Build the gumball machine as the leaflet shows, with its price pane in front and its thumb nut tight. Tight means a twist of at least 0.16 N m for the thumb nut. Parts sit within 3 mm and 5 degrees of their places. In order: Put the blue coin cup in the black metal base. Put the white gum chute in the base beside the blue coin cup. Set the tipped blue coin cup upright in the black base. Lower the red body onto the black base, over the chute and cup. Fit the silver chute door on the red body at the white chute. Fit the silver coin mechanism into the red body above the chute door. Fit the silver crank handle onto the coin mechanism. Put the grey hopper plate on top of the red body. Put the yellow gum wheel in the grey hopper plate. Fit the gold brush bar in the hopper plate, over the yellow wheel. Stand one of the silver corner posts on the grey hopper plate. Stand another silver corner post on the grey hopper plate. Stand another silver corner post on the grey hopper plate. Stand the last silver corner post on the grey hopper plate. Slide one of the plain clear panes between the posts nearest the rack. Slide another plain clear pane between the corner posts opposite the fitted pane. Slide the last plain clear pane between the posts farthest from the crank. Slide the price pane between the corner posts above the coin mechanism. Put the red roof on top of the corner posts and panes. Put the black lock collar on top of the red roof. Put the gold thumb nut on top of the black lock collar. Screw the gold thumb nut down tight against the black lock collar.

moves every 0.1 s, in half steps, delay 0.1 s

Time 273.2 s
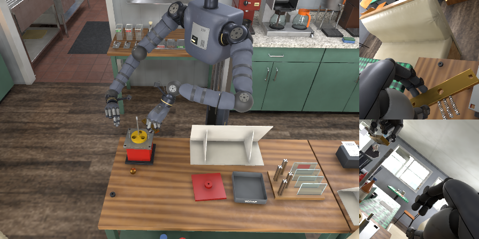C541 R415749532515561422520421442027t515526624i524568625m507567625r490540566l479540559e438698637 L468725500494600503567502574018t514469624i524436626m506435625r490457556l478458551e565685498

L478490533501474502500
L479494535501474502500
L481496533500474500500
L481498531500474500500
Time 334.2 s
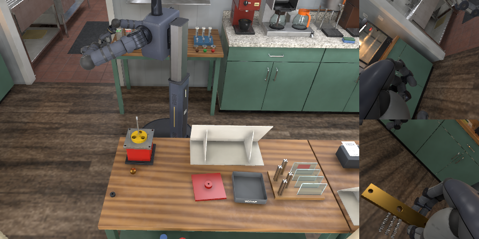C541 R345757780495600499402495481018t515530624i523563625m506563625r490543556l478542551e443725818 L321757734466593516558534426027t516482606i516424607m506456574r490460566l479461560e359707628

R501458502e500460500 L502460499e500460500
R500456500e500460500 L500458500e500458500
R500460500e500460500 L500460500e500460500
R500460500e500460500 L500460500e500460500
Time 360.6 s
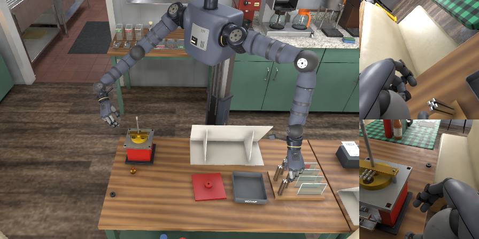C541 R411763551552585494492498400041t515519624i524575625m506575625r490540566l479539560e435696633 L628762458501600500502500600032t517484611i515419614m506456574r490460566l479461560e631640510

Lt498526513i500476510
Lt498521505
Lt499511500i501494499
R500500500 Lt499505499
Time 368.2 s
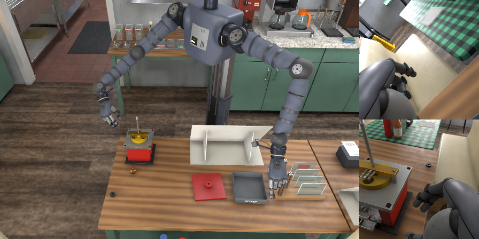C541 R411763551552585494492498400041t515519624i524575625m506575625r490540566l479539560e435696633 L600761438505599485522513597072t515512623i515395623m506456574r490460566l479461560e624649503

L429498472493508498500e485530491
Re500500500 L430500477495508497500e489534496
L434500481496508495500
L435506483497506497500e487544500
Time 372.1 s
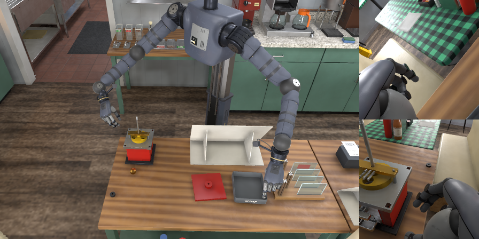C541 R411763551552585494492498400041t515519624i524575625m506575625r490540566l479539560e435696633 L600759440500600500532500595053t515502624i515412625m506456574r490460566l479461560e634686534

L561508551500480500500t500488500i500512500
L562514548500480500500t500487500i500510500
L562520542500480500500t500488500i500505500
L563522537500478500500t500497500i500503500
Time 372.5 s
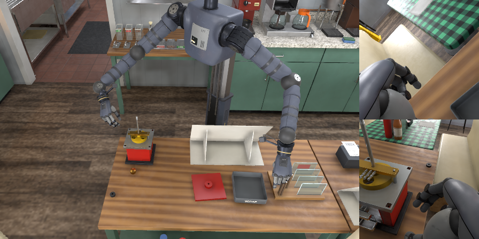C541 R411763551552585494492497400041t515519624i524575625m506575625r490540566l479539560e435696633 L613762450500600500518500598032t515487624i515423625m506456574r490460566l479461560e638688547

L565526533500478500500t501494500i501509499m500500498r500500498l500500498
L561528528500482500500t500498500i500501500m500500501r500500501l499500500
L548528521500486500500t500496500i500504500m500501500r500500499
L533526512502492499500t499499500i499496500m500500501r500500501l500500501
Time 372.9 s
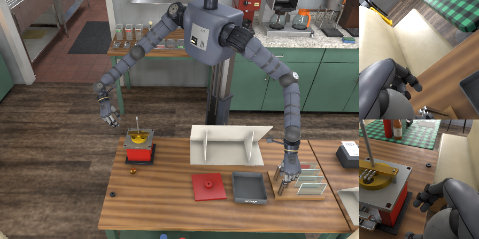C541 R411763551552585494492497400041t515519624i524575625m506575625r490540566l479539560e435696633 L626767457500600500503500600026t515483624i515427625m506457574r490460566l478461559e638690554

L515516503502496499500t500499500
hold
hold
hold
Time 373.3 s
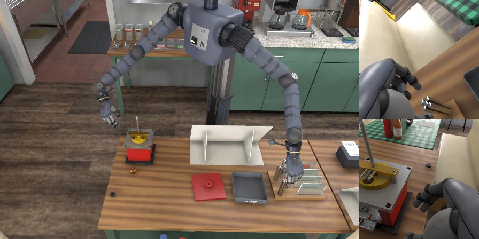C541 R411763551552585494492498400041t515519624i524575625m506575625r490540566l479539560e435696633 L628770457500600501502499600027t515482624i515425625m506456574r490460566l479461560e638691554

L501504502
L501512502
L501520502498500501500
L503522503
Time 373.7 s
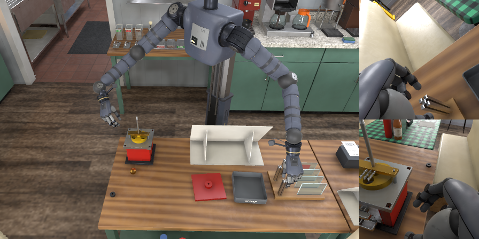C541 R411763551552585494492498400041t515519624i524575625m506575625r490540566l479539560e435696633 L628772457500600500502500600027t515482624i515425625m506456574r490460566l479461560e637692554

L501520504
L498516504
L500510503
hold
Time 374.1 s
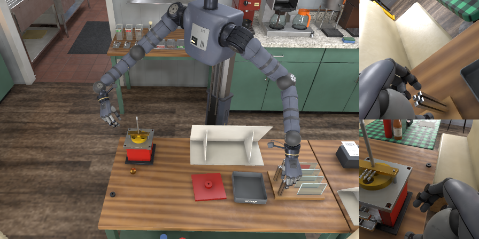C541 R411763551552585494492498400041t515519624i524575625m506575625r490540566l479539560e435696633 L628776458500600500502500600027t515482624i515425625m506456574r490460566l479461560e636693554

L500500500
L500500500499502498500
hold
L500500500500500500500
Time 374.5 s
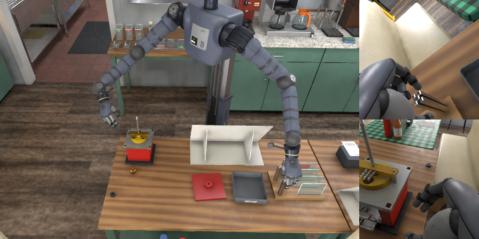C541 R411763551552585494492498400041t515519624i524575625m506575625r490540566l479539560e435696633 L629776458500600500502500600027t515482624i515425625m506456574r490460566l479461560e636693554

hold
L498498501
L497498503t500496500i500503500
Lt500495500i500504500
Lt500495500
Lt500495500i500504500
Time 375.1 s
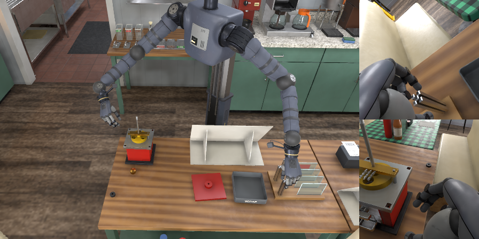C541 R411763551552585494492498400041t515519624i524575625m506575625r490540566l479539560e435696633 L628776458500600500502500600022t515478624i515427625m506456574r490460566l479461560e636693554

Lt500496500i500504500
Lt500496500i500504500
Lt500496500i500504500
Lt500496500i500504500
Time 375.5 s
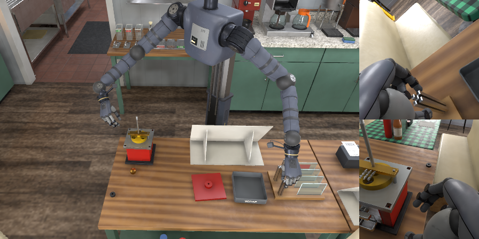C541 R411763551552585494492498400041t515519624i524575625m506575625r490540566l479539560e435696633 L628776458500600500502500600015t515474625i515431625m506456574r490460566l479461560e636693554

Lt500495500i500504500
Lt500495500i500504500
Lt500496500i500504500
Lt499495500i500504500
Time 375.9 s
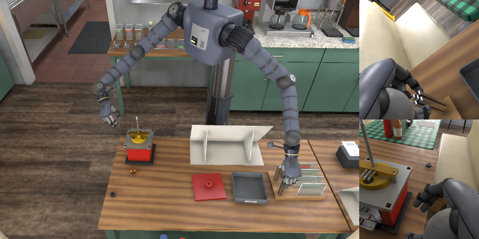C541 R411763551552585494492498400041t515519624i524575625m506575625r490540566l479539560e435696633 L628776458500600500502500600008t515468625i515436625m506456574r490460566l479461560e636693554

Lt499495500i500504500
Lt500495499i500504499
Lt502489496i502511496m500500497r500500497l500499498
Ll501500497
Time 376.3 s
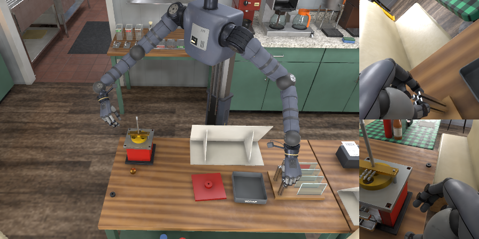C541 R411763551552585494492498400041t515519624i524575625m506575625r490540566l479539560e435696633 L628776458500600500502500600002t515465625i515439625m506456574r490460566l479461559e636693554

Lt501494497i501506498m500500497r500500497
Lt500492497i501507498m500500497r500500497l501500498
Lt500492498m500500497r500500497l500500498
Lm500500497l500500498
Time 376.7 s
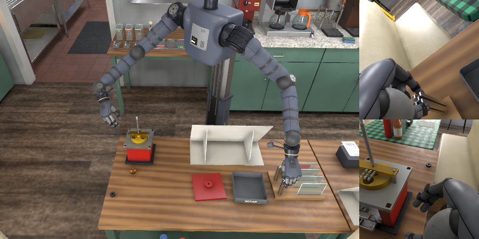C541 R411763551552585494492498400041t515519624i524575625m506575625r490540566l479539560e435696633 L628776458500600500502500600001t515464623i516440624m506456570r490460562l479461556e636693554

Lm500500497r500500497l500500498
L498498501
L498496501m500500497r500499497l500499498
L498492501
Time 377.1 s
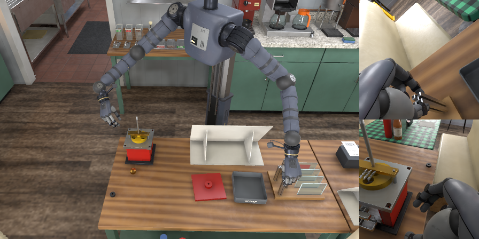C541 R411763551552585494492498400041t515519624i524575625m506575625r490540566l479539560e435696633 L628776458500600500502500600001t515464624i516440625m507456567r490460559l479461554e636693554

L498486501m500500497l500499498
L500482500
L500480500i501508498m500499498r500499499l500499499
L497476500t501490496i501510497l500499499
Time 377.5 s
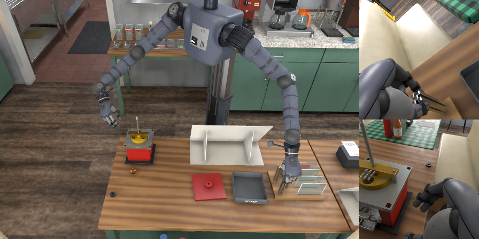C541 R411763551552585494492498400041t515519624i524575625m506575625r490540566l479539560e435696633 L628772458500600500502500600001t515464624i516440625m507456564r490459557l479459552e637692555

L500474500t501488496i502512496
L500474500t502486495i503514495r499499499
L500476500t502484494i503516494
L502478499t502482493i503518493r499499499
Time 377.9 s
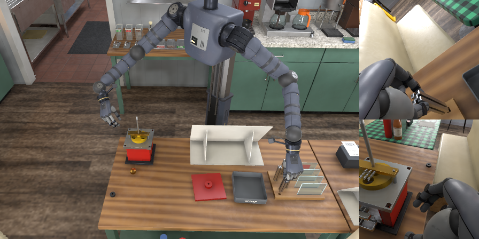C541 R411763551552585494492498400041t515519624i524575625m506575625r490540566l479539560e435696633 L628767458500600499502501600001t515463624i517440625m507455563r490458556l478458551e639690556

L502486499t501488496i501512496r500499499
Lt501493498i500508498
hold
hold
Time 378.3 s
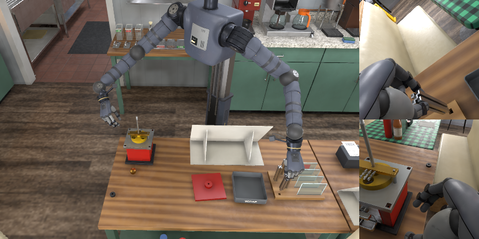C541 R411763551552585494492498400041t515519624i524575625m506575625r490540566l479539560e435696633 L628765458500600500502500600001t515463624i516440625m507455563r490457556l478458551e640689556

L483488501500504500500
L463474504500510500500
L441460504500514500500
L426452503500516500500
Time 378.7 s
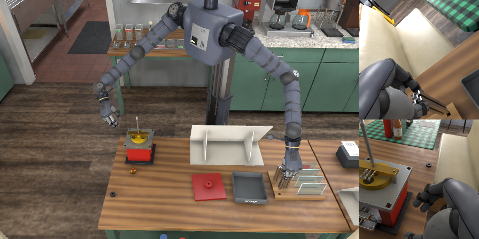C541 R411763551552585494492498400041t515519624i524575625m506575625r490540566l479539560e435696633 L622761458500600499507501600001t515464624i516440625m507455563r490457556l478458551e640688557

L417450505500520500500
L413454506500520503500t502490497i502510496
L411460507500522503500t502488496i502512495
L407466508500524500500t502490497i502510497
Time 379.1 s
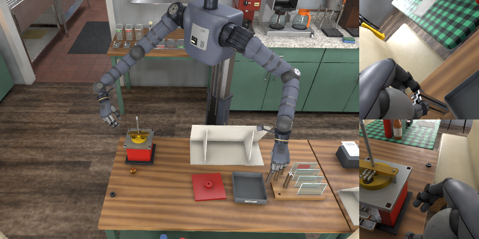C541 R411763551552585494492498400041t515519624i524575625m506575625r490540566l479539560e435696633 L604750459499600499522501598001t515464624i516440625m507455563r490457556l478458551e641686555

L407474508500526500500t501492498i501507498
L407480505500528500500
L405480507501528502500
L401478508500528503500
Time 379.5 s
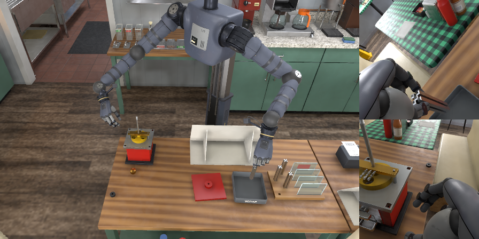C541 R411763551552585494492498400041t515519624i524575625m506575625r490540566l479539560e435696633 L583745461500600499541501591002t515464624i516440625m507455563r490457556l478458551e639686546

L401480510498528501500
L401480510498526501500t501491497i501509497
L402482509500526503500t501489496i502511496
L402486509501528502500t501487495i502513495
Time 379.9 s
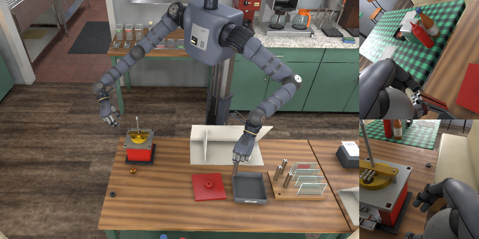C541 R411763551552585494492498400041t515519624i524575625m506575625r490540566l479539560e435696633 L561741463499600498559502581001t515464624i516440625m507455563r490457556l478458551e635685535

L401490510500528500500t501485494i502515494
L399490514498528501500t502483494i503517494
L401490520500528503500t502481493i503518493
L404490524500528503500
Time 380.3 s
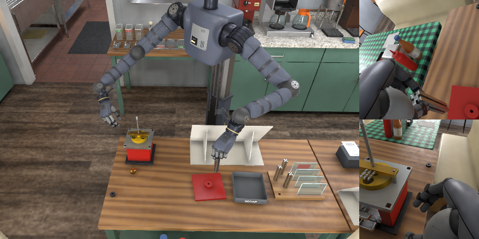C541 R411763551552585494492498400041t515519624i524575625m506575625r490540566l479539560e435696633 L539739466499600498575502566000t515463624i516441625m507455563r490457556l478458551e626685521

L406492529500528503500
L408492535498528501500
L412492540500528503500
L414492543501526502500
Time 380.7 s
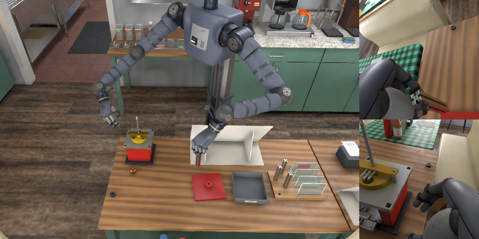C541 R411763551552585494492498400041t515519624i524575625m506575625r490540566l479539560e435696633 L518737473498600498587503549000t515463624i516441625m507455563r490457556l478458551e614690514

L415494548501526502500
L415492550500526503500t502484494i503516494
L413494552498524501500t502482493i503518493
L412496553500524500500t502484494i503516494
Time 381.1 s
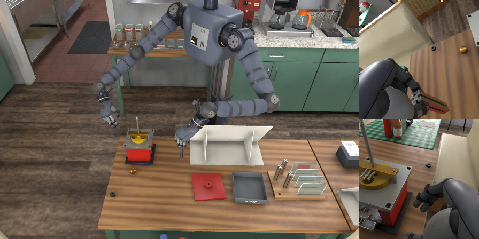C541 R411763551552585494492498400041t515519624i524575625m506575625r490540566l479539560e435696633 L499735484497600499595503530000t515463624i516441625m507455563r490457556l478458551e598697511

L413500552500526500500t501491497i501510497
L416502552500526503500t501489496i502512496
L420502554500522503500t501486495i502514495
L421502555500518500500t502484494i503516494
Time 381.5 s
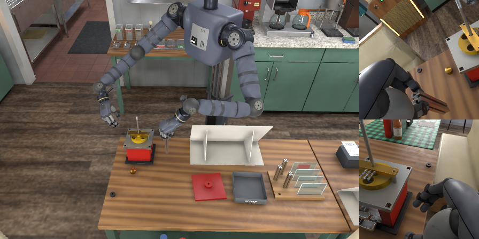C541 R411763551552585494492498400041t515519624i524575625m506575625r490540566l479539560e435696633 L480736495496600499599504512001t515463624i516440625m507455563r490457556l478458551e581703510

L421506555500516500500t502482494i503518493
L423512554498514501500t502484495i503516494
L440520540500510503500t502483494i503518493
L460524524t502482492i503519492
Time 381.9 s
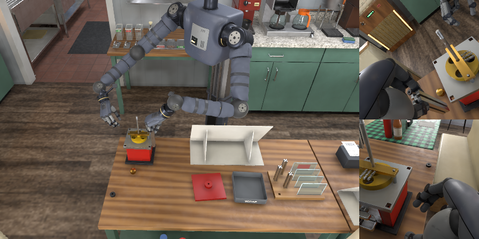C541 R411763551552585494492498400041t515519624i524575625m506575625r490540566l479539560e435696633 L463738507497600499600503500000t515463624i516440625m507455563r490457556l478458551e566706513

L482516509i503519492
L497504503500500500500t502485494i503516494
Lt502487496i503514495
Lt501493498i501508498m500500499
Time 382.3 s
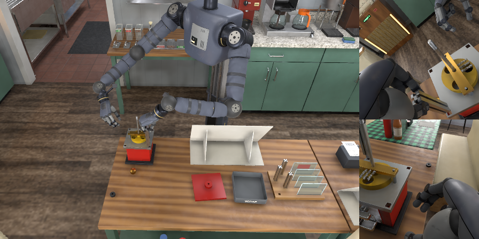C541 R411763551552585494492498400041t515519624i524575625m506575625r490540566l479539560e435696633 L460741509496600500600504499000t515463623i516441625m507455563r490457556l478458551e563707514

hold
L503502500
L506504501498498501500
L507506502
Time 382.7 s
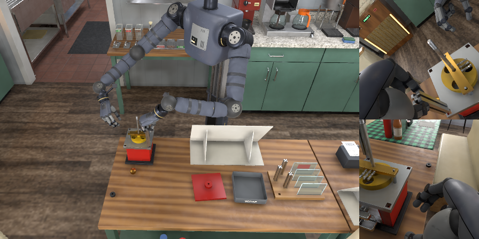C541 R411763551552585494492498400041t515519624i524575625m506575625r490540566l479539560e435696633 L460741509496600499600504499002t515464624i516440625m507455562r490457556l478458551e564707515

L505506503
hold
hold
hold
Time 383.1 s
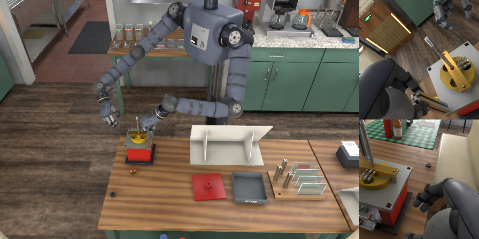C541 R411763551552585494492498400041t515519624i524575625m506575625r490540566l479539560e435696633 L461742510496600499600504500002t515464624i516440625m507455562r490457556l478458551e565707515

L502500499
L500500497
L499504498
L499506498
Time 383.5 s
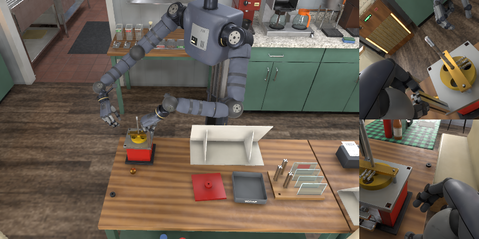C541 R411763551552585494492498400041t515519624i524575625m506575625r490540566l479539560e435696633 L461742509496600499600504500002t515464624i516440625m507455562r490457556l478458551e565707515

L500508500
L503508500t502491497i502511496m500500501
Lt501489496i502513495
Lt502487496i503514495
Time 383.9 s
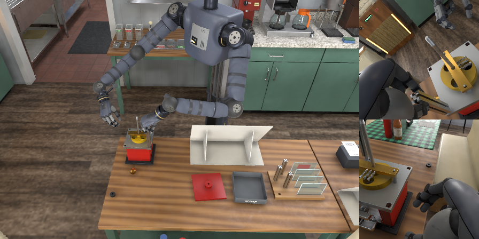C541 R411763551552585494492497400041t515519624i524575625m506575625r490540566l479539560e435696633 L461743509495600499600505499001t515464624i516441625m507455562r490457556l478458551e565707515

L500506500t502484495i503515494
Lt502482493i503517493
L501504502t502481493i503518492
L503500500
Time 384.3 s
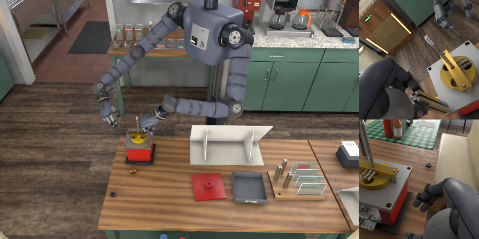C541 R411763551552585494492497400041t515519624i524575625m506575625r490540566l479539560e435696633 L461743509495600499600505499000t515463624i516441625m507455563r490457556l478458551e565707515

L502494499
L500492500497502500500t502485494i500515494
L497492503494504502500t503491497i498509497
Lt504493498i498507498
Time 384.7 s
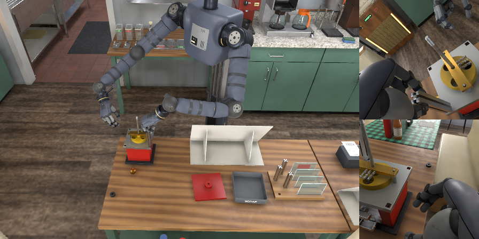C541 R411763551552585494492498400041t515519624i524575625m506575625r490540566l479539560e435696633 L461742509496600497600504498000t514463624i518442624m507455563r490457556l478458551e565707515

Lt504492498i500506498
hold
Lt501492498
L500500500499500498500
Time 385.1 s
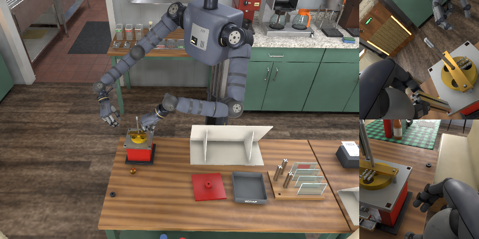C541 R411763551552585494492497400041t515519624i524575625m506575625r490540566l479539560e435696633 L460742510495600496600505498001t517464624i516441625m507455563r490457556l478458551e565707515

L501500502496506498500
L503500503495512497500
L501500502495510497500
hold
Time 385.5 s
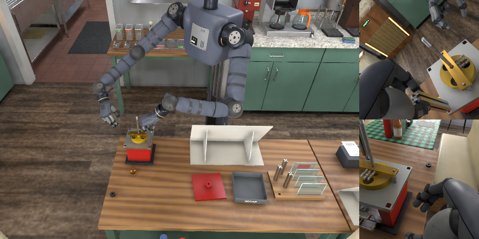C541 R411763551552585494492498400041t515519624i524575625m506575625r490540566l479539560e435696633 L461742510497600494600503492001t517464624i516441625m507455563r490457556l478458551e564706514

hold
Lt499492498i501508498
L500500500
L500504500
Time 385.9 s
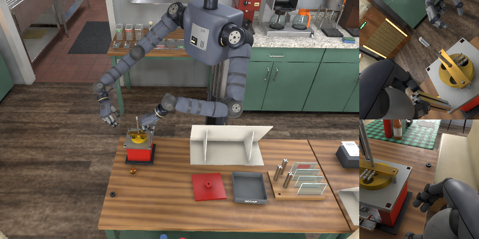C541 R411763551552585494492498400041t515519624i524575625m506575625r490540566l479539560e435696633 L461742510497600493600503491001t516464624i516440625m507455563r490457556l478458551e564706514

L500508500
L500508500
L502508499
L502508499t501491496i502510496
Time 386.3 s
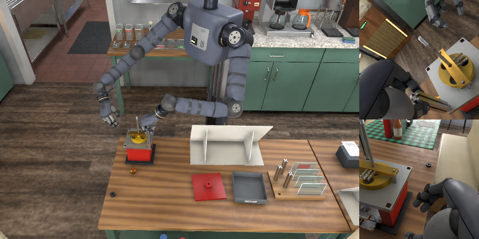C541 R411763551552585494492497400041t515519624i524575625m506575625r490540566l479539560e435696633 L460743510496600493600503491001t515464624i516440625m507455563r490457556l478458551e564706514

Lt501488496i502512496
Lt501486495i502514495
Lt502484494i503516494
Lt502482493i504519492
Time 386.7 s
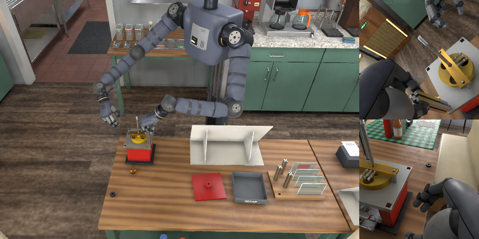C541 R411763551552585494492497400041t515519624i524575625m506575625r490540566l479539560e435696633 L460743509496600493600503491000t515463624i516441625m507455563r490457556l478458551e564706514

L503502500
L501500502t501485495i502516494
L501498502500496500500t502488496i500514495
L500498503500494500500t503494498i498508497m500500499
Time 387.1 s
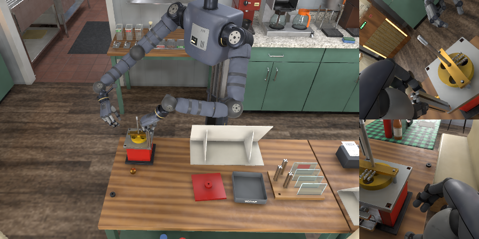C541 R411763551552585494492498400041t515519624i524575625m506575625r490540566l479539560e435696633 L461743510497600493600503493000t514463624i518442625m507455563r490457556l478458551e564707514

L500498503i499507498
Lt503492498
hold
L500502500
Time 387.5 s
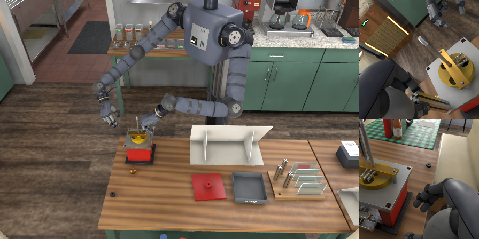C541 R411763551552585494492497400041t515519624i524575625m506575625r490540566l479539560e435696633 L461743510497600493600503494000t516463624i516441625m507455562r490457556l478458551e564707515

L500504500
L500504500
hold
Lt500493497i501508497m500500501
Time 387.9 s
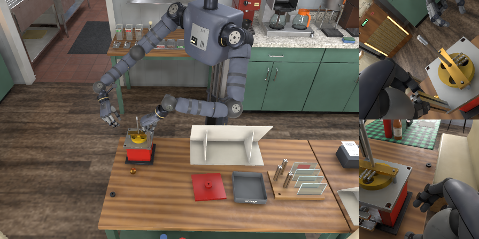C541 R411763551552585494492498400041t515519624i524575625m506575625r490540566l479539560e435696633 L460744510497600493600503494000t517463624i516441625m507455562r490457556l478458551e564707515

L501500502
hold
hold
hold
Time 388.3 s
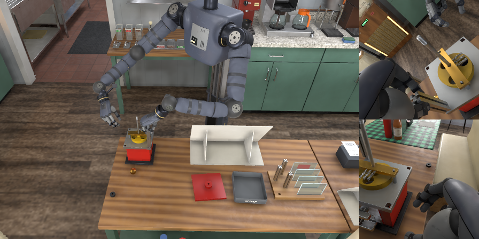C541 R411763551552585494492498400041t515519624i524575625m506575625r490540566l479539560e435696633 L461744510497600493600503494001t516464624i516442625m507455563r490457556l478458551e564707515

L499502498
L497506500
L497508500
L500508500
L503508500
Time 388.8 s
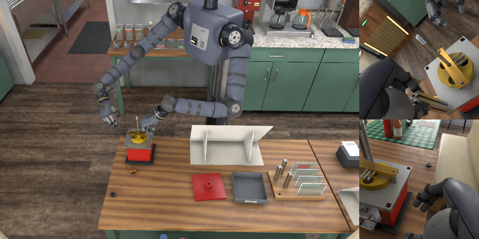C541 R411763551552585494492498400041t515519624i524575625m506575625r490540566l479539560e435696633 L460745510497600493600503494001t516464624i516442625m507455563r490457556l478458551e564707515

L503508500
hold
hold
Lt500494498i501506498
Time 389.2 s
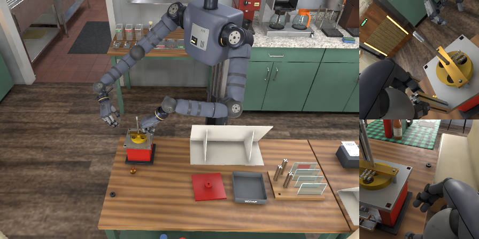C541 R411763551552585494492498400041t515519624i524575625m506575625r490540566l479539560e435696633 L460747510497600493600503494001t516464624i516441625m507455563r490457556l478458551e564708516

Lt500498500i500502500
Lt500501500i500499500
Lt500502500i500498500
Lt500504500i500497500
Lt500504500i500496500
Lt500513500i500487500m500502503r500502504l500501504
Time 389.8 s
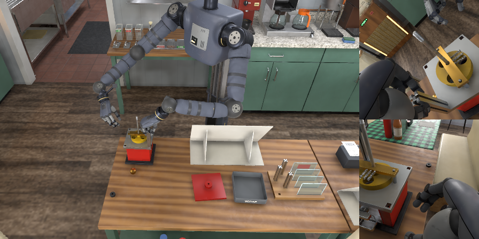C541 R411763551552585494492498400041t515519624i524575625m506575625r490540566l479539560e435696633 L460747510497600493600503494006t516468624i516438625m507455563r490457556l478458551e565708516

Lt499513500i499488500m500503505r500501504l500501503
Lt499511500i499490500m499501509r500502507l501502506
Ll500500503
Lm500499506r500500504l500500503
